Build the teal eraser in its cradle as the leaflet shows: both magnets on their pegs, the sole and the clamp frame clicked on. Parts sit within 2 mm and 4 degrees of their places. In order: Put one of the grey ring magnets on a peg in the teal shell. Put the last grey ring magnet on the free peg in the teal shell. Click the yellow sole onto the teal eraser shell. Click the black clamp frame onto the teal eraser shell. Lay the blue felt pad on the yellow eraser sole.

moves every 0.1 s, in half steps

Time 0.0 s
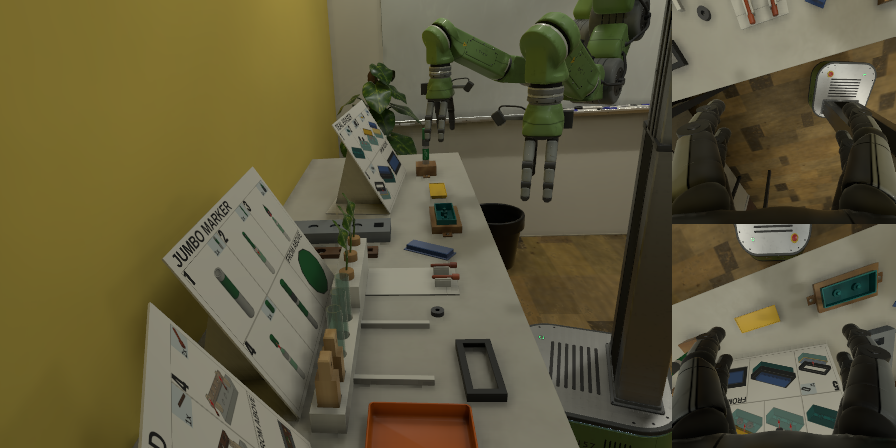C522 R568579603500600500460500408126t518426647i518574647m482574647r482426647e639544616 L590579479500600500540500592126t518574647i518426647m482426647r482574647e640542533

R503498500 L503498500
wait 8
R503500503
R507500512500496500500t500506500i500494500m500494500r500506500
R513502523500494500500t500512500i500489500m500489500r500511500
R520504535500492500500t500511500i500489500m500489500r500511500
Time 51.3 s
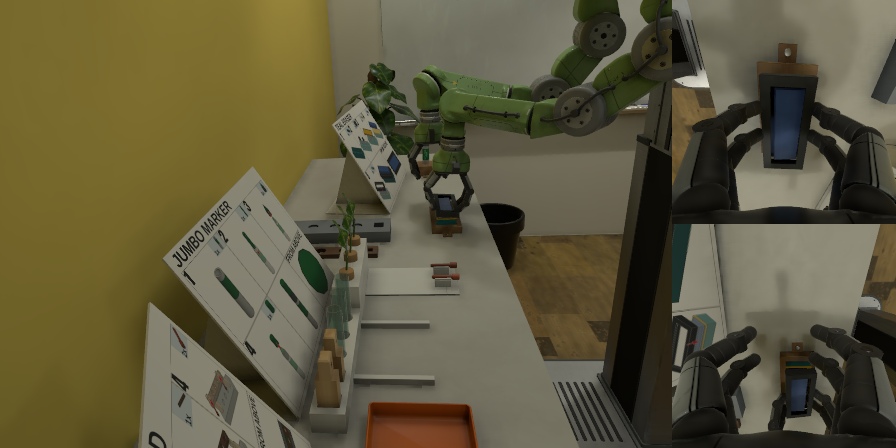C522 R561607598500600500599500489059t518462646i518538647m482538647r482462646e635556581 L564617558493600504401492509050t518536646i518469646m482469647r482535646e620550499

L497506503501500502500
L492502509
L493502508498500494500
L497504505495500491500
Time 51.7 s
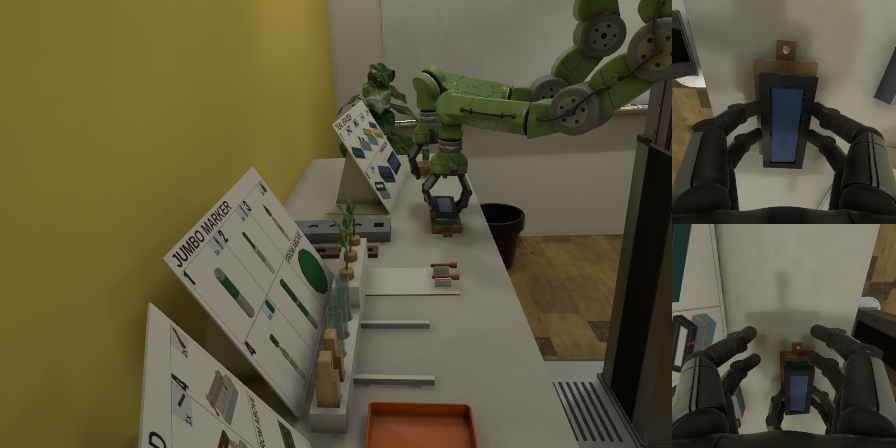C522 R561607598500600500599500489059t518462646i518538647m482538647r482462646e635556581 L563619559496600503401495509050t518535646i518469646m482468647r482534646e619550501

L497508503495500491500
L500510500497500493500
L502512499499500496500
L502516496
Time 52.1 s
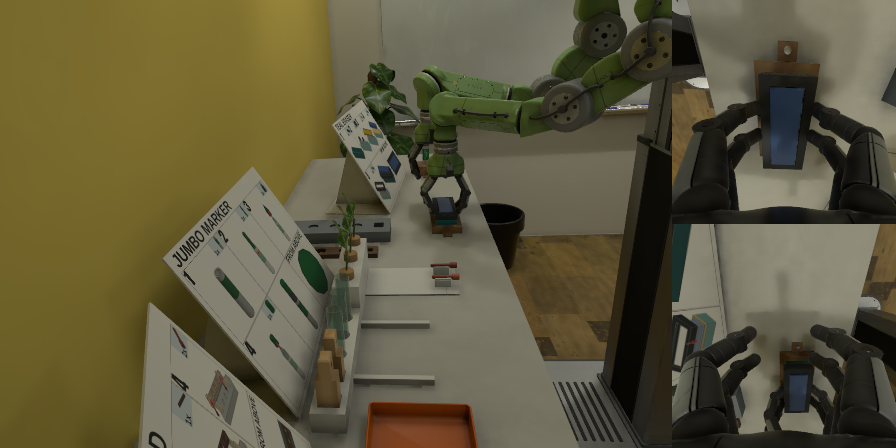C522 R561607598500600500599500489059t518462646i518538647m482538647r482462646e635556581 L563619559500600501400500510050t518535646i518469646m482468647r482534646e615548503

hold
Lt500476494i500538485m500538485r500463487
hold
hold
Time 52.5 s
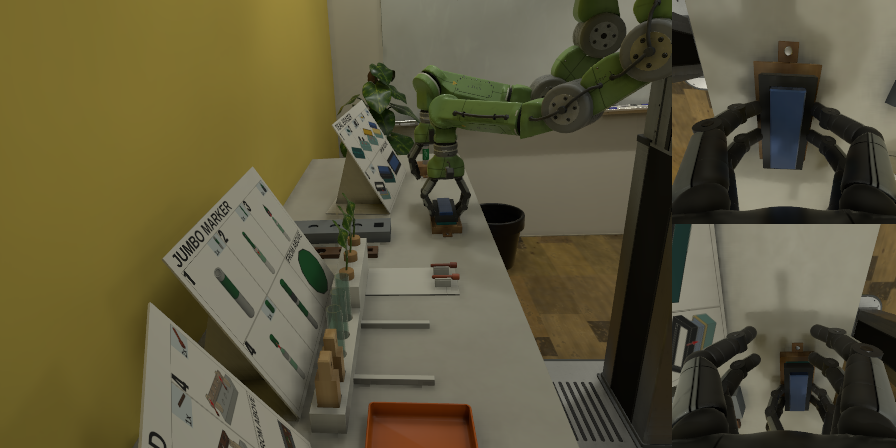C522 R561607598500600500599500489059t518462646i518538647m482538647r482462646e635556581 L563621559501600501400501510050t518535646i518469646m482468647r482535646e615549503

L502502499t500481496i500530490m500530490r500471492
Lt500494499i500511498m500511498r500490499
L502500499t500501500i500499500m500499500r500500501
Li500499500m500499500r500501500
L503498500t500501500i500498500m500498500r500501500
L503496500t500502500i500499500m500498500r500502499
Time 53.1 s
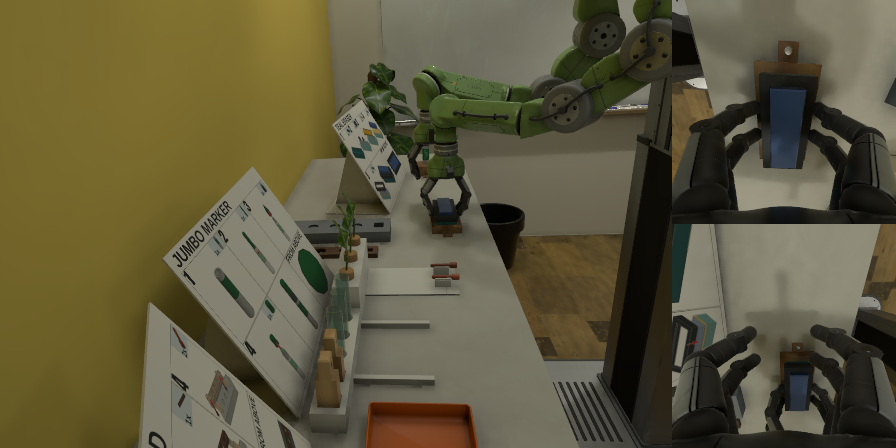C522 R561607598500600500599500489059t518462646i518538647m482538647r482462646e635556581 L563621559500600501400500510055t518538646i518467647m482466647r482537646e616549503

L503484500t500505500i500493500m500493500r500505500
L502470499t500511500i500486500m500487500r500511500
L502452493t500511501i500485500m500487500r500511501
L506440488t500506500
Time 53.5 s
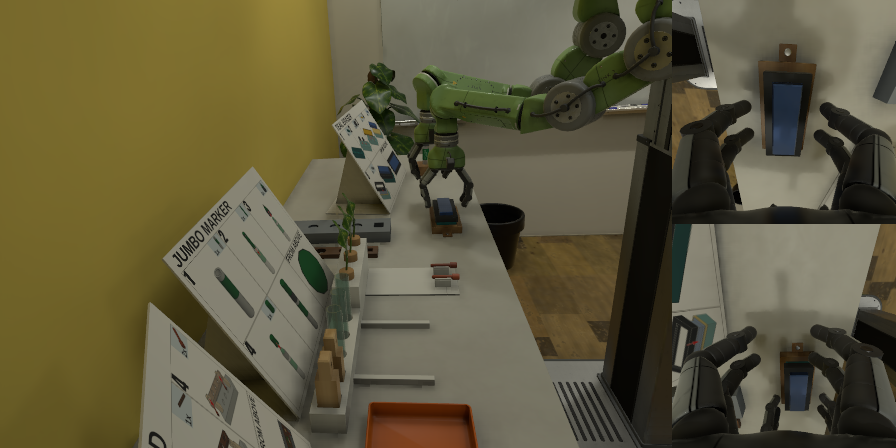C522 R561607598500600500599500489059t518462646i518538647m482538647r482462646e635556581 L563613558500600501400500510079t518549647i518453647m482454647r482547647e616548502

L510440477t500502500i500496500r500503500
L511444466i500499500
L512450457497500500500
L512454454
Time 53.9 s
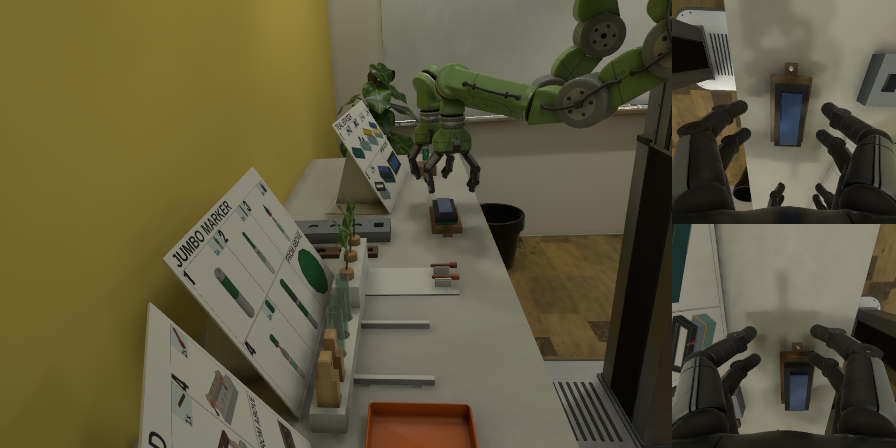C522 R561607598500600500599500489059t518462646i518538647m482538647r482462646e635556581 L565603552499600501400499510082t518549646i518451647m482451647r482549647e620546498

L511462460
L508470468
L505484483
hold
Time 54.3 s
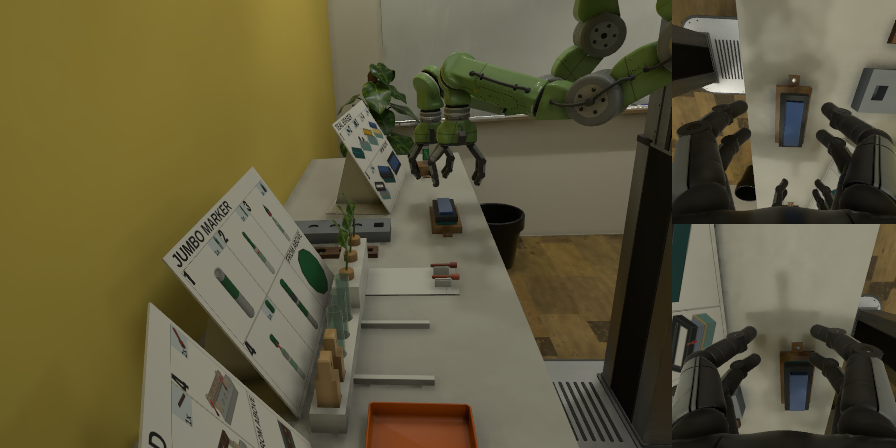C522 R561607598500600500599500489059t518462646i518538647m482538647r482462646e635556581 L567596546500600500400500510082t518549646i518451647m482451647r482549647e623544494

L502500499
hold
hold
hold
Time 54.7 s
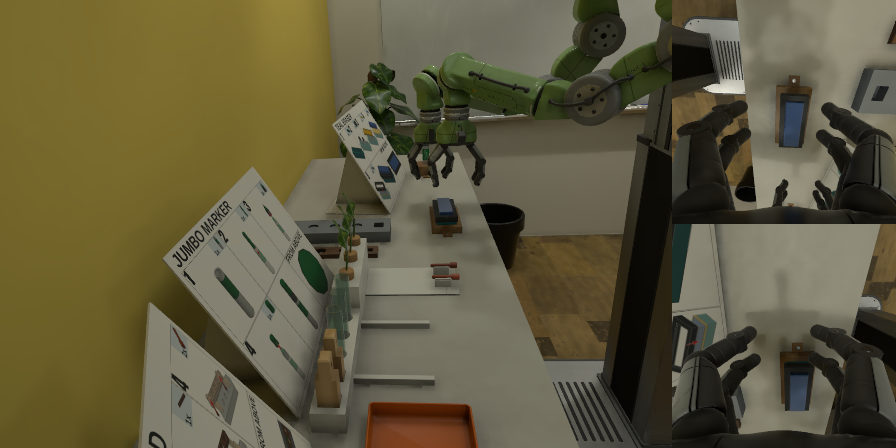C522 R561607598500600500599500489059t518462646i518538647m482538647r482462646e635556581 L567597546500600500400500510082t518549646i518451647m482451647r482549647e623544494

hold
hold
hold
hold
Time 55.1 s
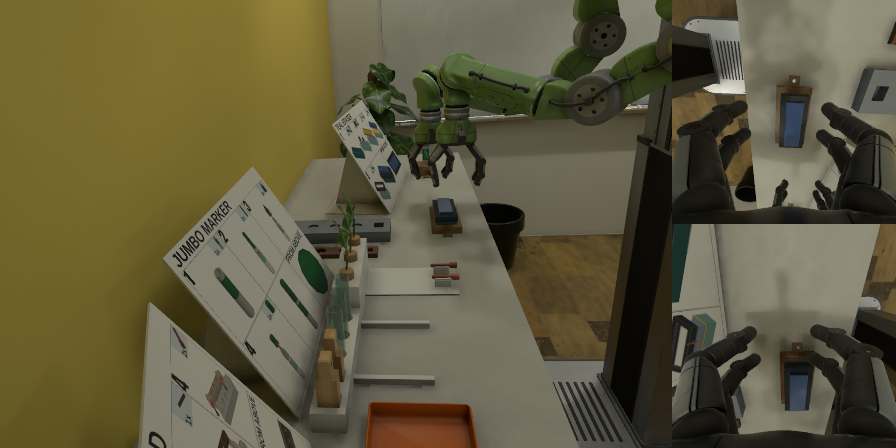C522 R561607598500600500599500489059t518462646i518538647m482538647r482462646e635556581 L567597546500600500400500510082t518549646i518451647m482451647r482549647e623544494

hold
